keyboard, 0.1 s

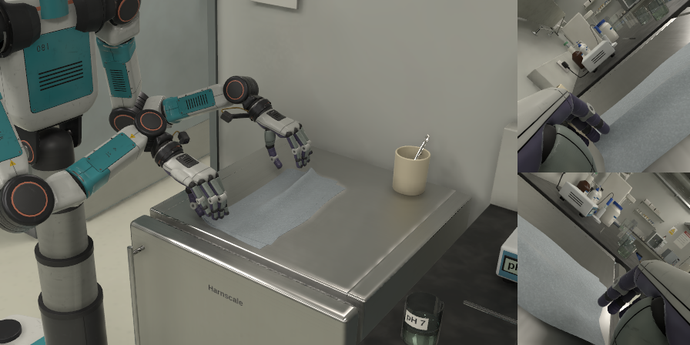R -90 728 1271, 27 94 -20, 75 -34 -57, 52, tips 15 14 122, 21 81 123, 4 81 123, -13 82 119, -28 83 106. L 86 726 1506, 27 94 -20, -75 34 57, 51, tips 15 -14 121, 21 -81 123, 4 -81 123, -12 -81 120, -27 -83 106. Camera 758, 1 45 89, 100 -1 0

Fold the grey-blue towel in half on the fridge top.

R> a1 w1 L> a2 w1
